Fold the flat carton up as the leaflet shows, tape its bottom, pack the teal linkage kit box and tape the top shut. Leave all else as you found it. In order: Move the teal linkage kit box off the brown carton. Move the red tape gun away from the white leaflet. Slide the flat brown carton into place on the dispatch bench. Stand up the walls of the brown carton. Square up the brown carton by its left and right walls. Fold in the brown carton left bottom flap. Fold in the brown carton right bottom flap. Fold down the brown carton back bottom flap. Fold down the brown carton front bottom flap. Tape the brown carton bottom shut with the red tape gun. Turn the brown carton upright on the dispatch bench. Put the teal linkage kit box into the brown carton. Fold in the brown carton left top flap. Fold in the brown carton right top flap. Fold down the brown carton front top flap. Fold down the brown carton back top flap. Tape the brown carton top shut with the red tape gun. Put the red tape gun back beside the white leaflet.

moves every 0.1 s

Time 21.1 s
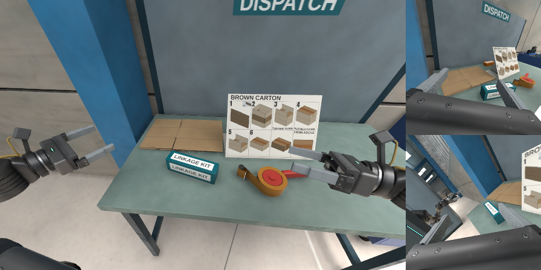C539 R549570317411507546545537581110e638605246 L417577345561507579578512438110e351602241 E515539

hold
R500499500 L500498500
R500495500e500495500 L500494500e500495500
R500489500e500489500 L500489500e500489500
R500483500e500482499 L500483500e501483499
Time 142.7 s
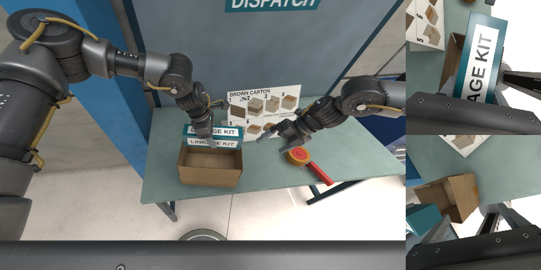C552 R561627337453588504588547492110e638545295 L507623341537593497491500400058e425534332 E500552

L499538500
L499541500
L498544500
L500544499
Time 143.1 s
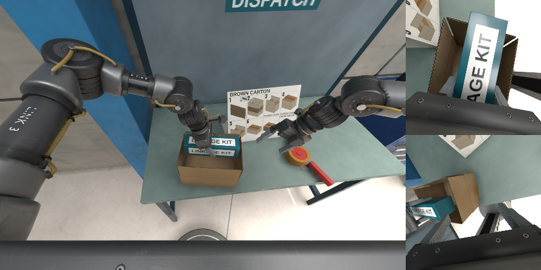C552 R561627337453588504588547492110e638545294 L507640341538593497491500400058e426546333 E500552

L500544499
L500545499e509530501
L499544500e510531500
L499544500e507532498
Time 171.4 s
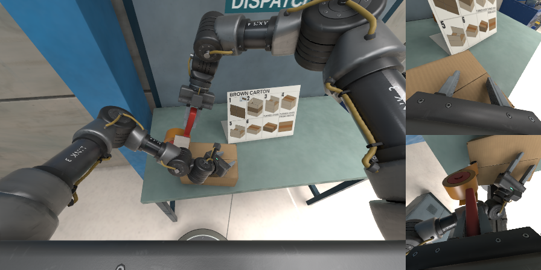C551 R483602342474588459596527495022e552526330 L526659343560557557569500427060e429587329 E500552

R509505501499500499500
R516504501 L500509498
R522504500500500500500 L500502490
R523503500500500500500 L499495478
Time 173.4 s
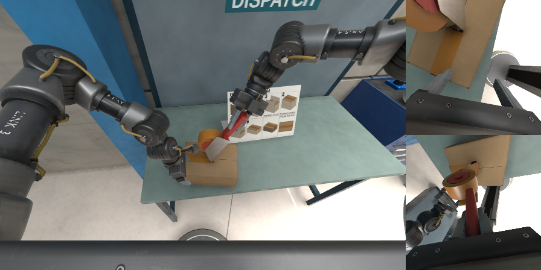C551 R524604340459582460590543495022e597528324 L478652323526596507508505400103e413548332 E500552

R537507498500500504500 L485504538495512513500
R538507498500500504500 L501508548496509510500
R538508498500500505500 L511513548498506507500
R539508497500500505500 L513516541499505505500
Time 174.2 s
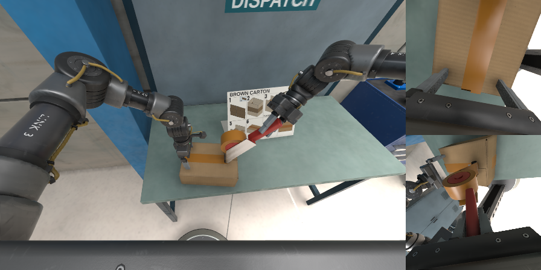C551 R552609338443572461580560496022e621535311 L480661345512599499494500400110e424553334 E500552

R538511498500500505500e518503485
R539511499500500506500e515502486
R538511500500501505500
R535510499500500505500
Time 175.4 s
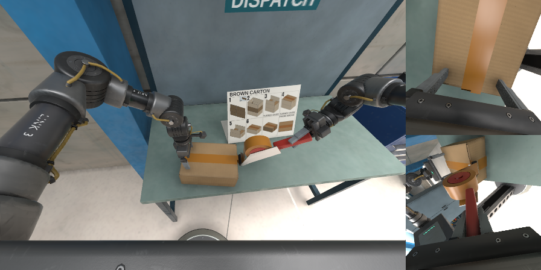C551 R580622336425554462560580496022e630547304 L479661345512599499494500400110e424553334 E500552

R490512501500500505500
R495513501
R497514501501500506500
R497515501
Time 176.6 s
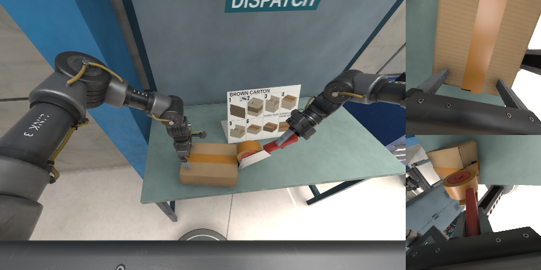C551 R570625337439569461576564496022e628547306 L479661345512599499494500400110e424553334 E500552

R476484502499500491500
R482487502499500494500
R498488501
R515489500
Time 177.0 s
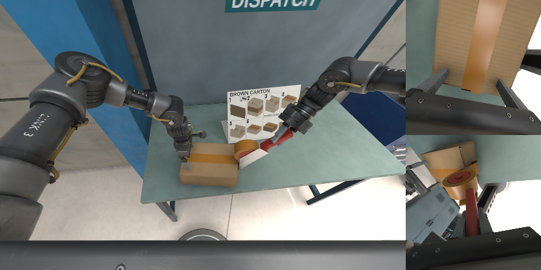C551 R566620337446575461582557495022e625542309 L480661345512599499494500400110e424553334 E500552

R527490500
R528492499500500501500
R517494500
hold
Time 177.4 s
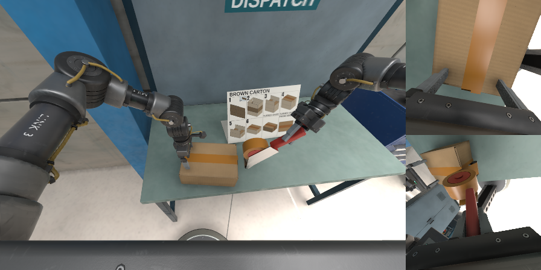C551 R575618337446574461582557495022e627540306 L479661345512599499494500400110e424553334 E500552

hold
hold
hold
hold
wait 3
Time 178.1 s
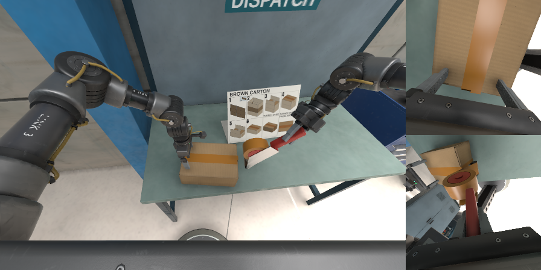C551 R575618337446574461582557495022e627540306 L479661345512599499494500400110e424553334 E500552

R509489500501500502500 L499494500
R519482501503499502500 L497484500500499499500
R522487503509498503500 L491478499500499493500
R516501504515497504500 L483480496500498487500
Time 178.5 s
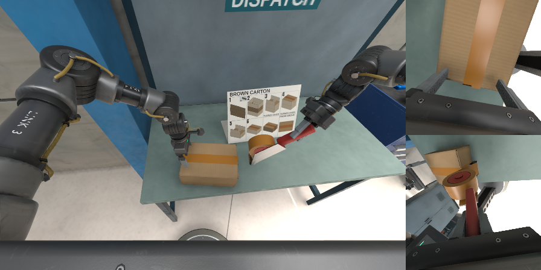C552 R581614337445576465581559501022e629536302 L477655344517599499495500400110e420549333 E500552

R510512505520496504500 L476484496500498482500
R506515508521495505500 L473487497500497480500
R506516509521495505500 L473490498500497480500e430508476
R507517509521495505500 L474491499500497480500
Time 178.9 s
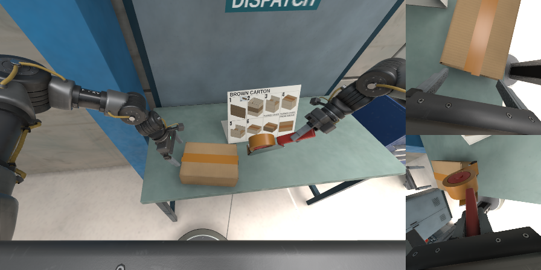C552 R585621340443581484578559522022e638541293 L468650343541591501499501400110e394551326 E500552

R508517509521496505500 L475490498500497480500
R508517508521495505500 L475489497500498480500
R507516507521495505500 L474489497500497480500
R506516508521495504500 L473489498500497480500
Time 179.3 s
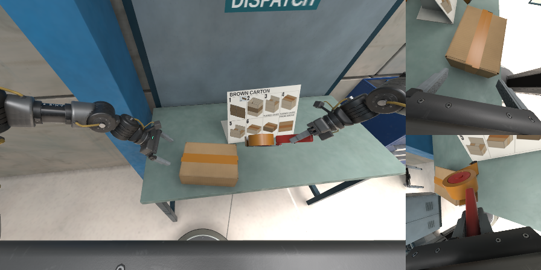C552 R587628344440580502573554543022e643547285 L458646343564577503503501400110e372556313 E500552

R506516508521496504500 L473489498500497480500
R507516508521496505500e510511480 L475489498500498481500
R510519505522495505500e511513479 L479491498500498484500
R512522501522495505500e510516479 L485493499500499488500
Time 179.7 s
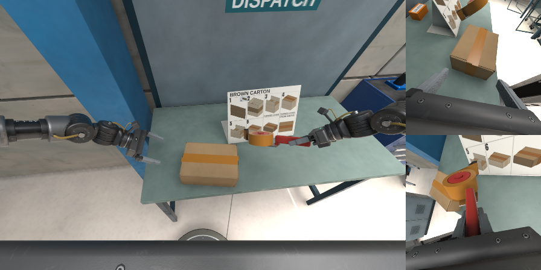C552 R590635347435574520567543561022e648552277 L449643342579561505506500400110e359562300 E500552

R515529495521495504500e509521479 L491496499500499493500
R518534491521496505500e507522477
R520538488521496504500e506526479
R521538487522496504500e503527484
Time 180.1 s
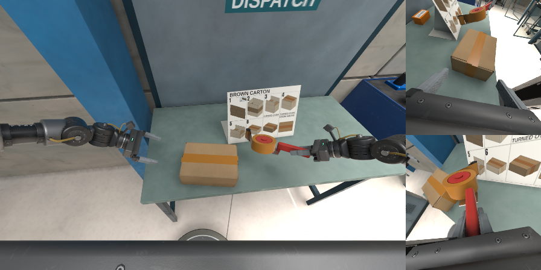C552 R596647344431564533562529573022e650560270 L447642342582557505507500400110e357563297 E500551

R521538487522495504500e500528490
R520537487521495504500
R519541486520495504500
R518543487519496504500
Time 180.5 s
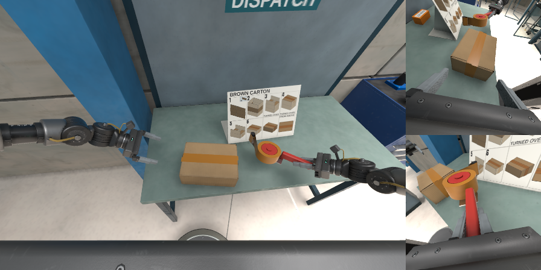C552 R604661340425549545556511582022e649573268 L447642342582557505507500400110e357563297 E500552

R512547490514497502500
R506549493508498501500
R500540497
R498527498501500500540
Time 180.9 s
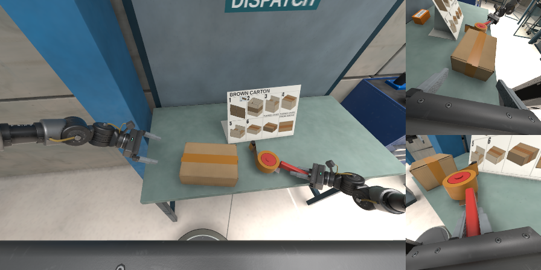C552 R607681337423542548553500585022e641593270 L447642342582557505507500400110e356563297 E500552

R498512500500501500540
R499503499500501500540
R499501498500500501537
hold
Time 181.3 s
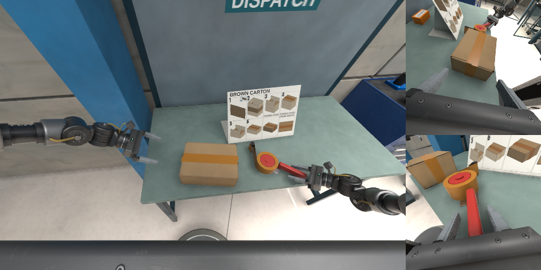C551 R607682337424542549554500584062e640596271 L447642342582557505507500400110e357563298 E500552

hold
hold
hold
hold
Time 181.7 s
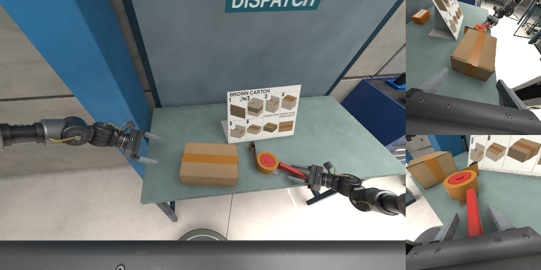C552 R607682337423542549554500584070e640597270 L447642342582557505507500400110e357563297 E500552

hold
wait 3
R501500499
hold
hold
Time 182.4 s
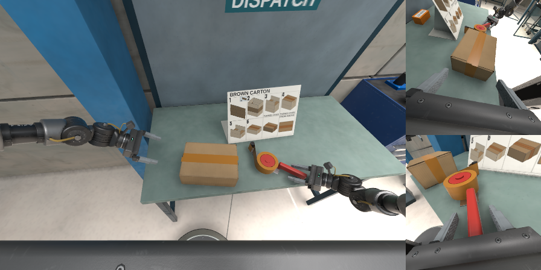C552 R607682337423542549554500584070e640597270 L447642342582557505507500400110e357563298 E500552

hold
R498499502498500496500
R496498503495500492500
R494496505493500488500
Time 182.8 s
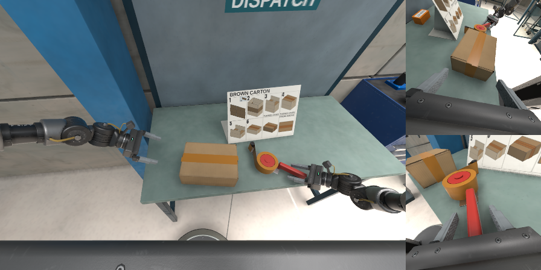C552 R607682337425547548554500584070e641592272 L447642342582557505507500400110e357563298 E500552

R493496504490499485500
R493496504489499483500e509461512
R494495503489499483500e507467508
R493496502489499483500e504475508
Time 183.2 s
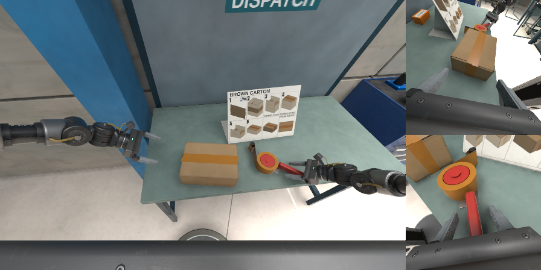C552 R605681339435564541554500584070e645578276 L447642342582557505507500400110e357563297 E500552

R494496502489499483500e502482507
R494499503490499485500e498489511
R495502503492499487500e495494514
R496505503493499488500e493496516
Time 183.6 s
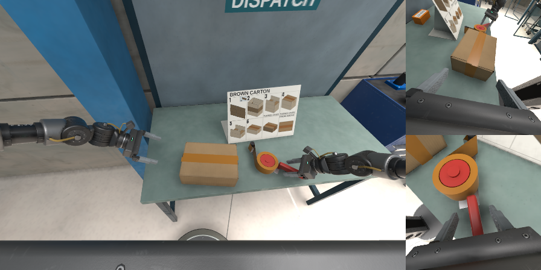C552 R602680340452582530553500585070e645573280 L447642342582557505507500400110e357563298 E500552

R497505502493500489500
R497505502493500489500
R496505502493500489500
R496506502493500489500
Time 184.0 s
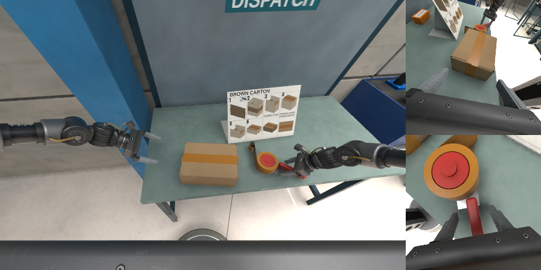C552 R601682341465591522552500585070e641572287 L447642342582557505507500400110e357563298 E500552

R496506502493500490500
R497505502493500490500
R497505502494500490500
R497505502494500490500
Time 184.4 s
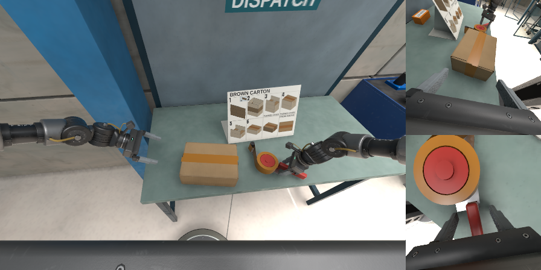C552 R599684341477596514552500585070e636571295 L447642342582557505507500400110e357563297 E500552

R498504501495500491500
hold
R499500500
hold
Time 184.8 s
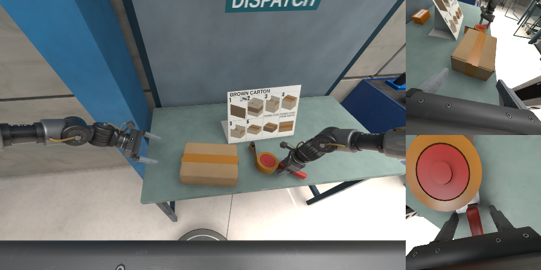C552 R599685342485598510552500585070e633571299 L447642342582557505507500400110e357563297 E500552

R500500500500500500460
R500500500500500500460
R500500500500500500460
hold
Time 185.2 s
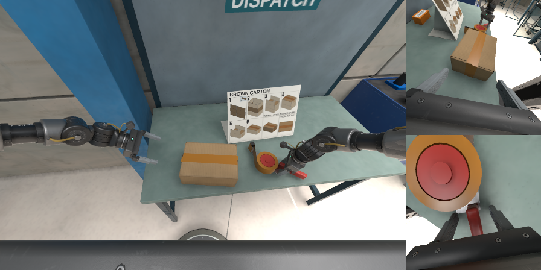C552 R599685342485598510552500585070e632571299 L447642342582557505507500400110e357563298 E500552

hold
R500500499500500500460
R500500499500500500460
R500500500500500500466
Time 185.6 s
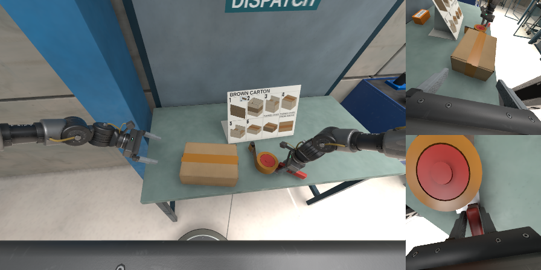C552 R599685342485598510552500585029e632571299 L447642342582557505507500400110e357563298 E500552

R500500500
hold
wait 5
R499500499
hold
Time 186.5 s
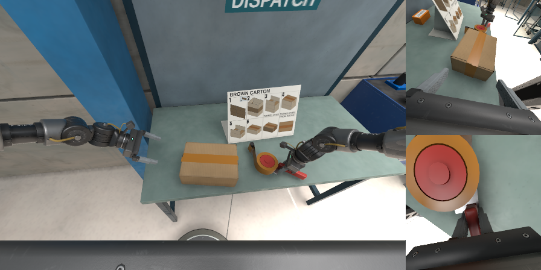C552 R599685342485598509553500585022e632571299 L447642342582557505507500400110e357563297 E500552

hold
R500500500
hold
R500495501500499500500
R501486503500496500500e503496498
R501481509500492500500e502492500
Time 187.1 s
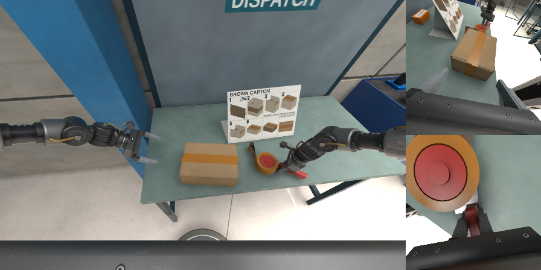C552 R599684342486599509551500586022e632571299 L447642342582557505507500400110e357563297 E500552

R502484515500486501500e497493505
R502490518500482501500
R501493520500480501500
R501496520501480501500
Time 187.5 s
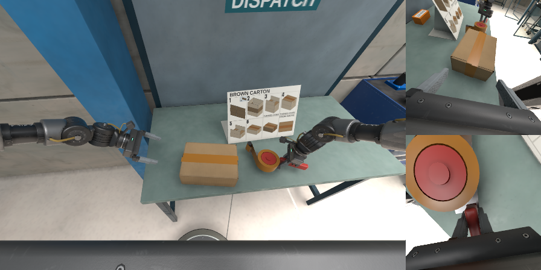C552 R600680348484599505530500595022e629569303 L447642342582557505507500400110e357563298 E500552

R501497520501480501500
R501498519501480501500
R499498519500480501500
R499500519500480501500
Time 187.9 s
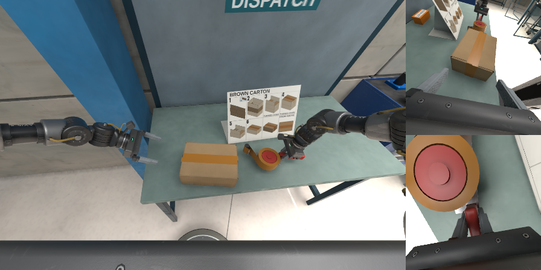C552 R600679356483598501503500600022e623568310 L447642342582557505507500400110e357563297 E500552

R498502519500480501500
R499504518500481500500
R498507514500484500500
R498509510500489501500
